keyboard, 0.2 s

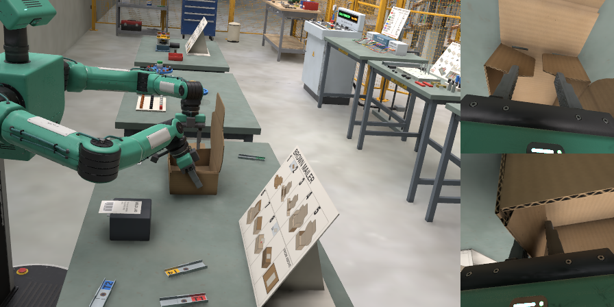R -49 717 1548, 50 86 7, -14 0 99, 24. L -99 674 1773, 3 98 -18, 99 -1 14, 57. Base. Camera 760, 3 36 93, 100 -8 0

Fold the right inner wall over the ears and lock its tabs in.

R> d1 f2 s5 x9
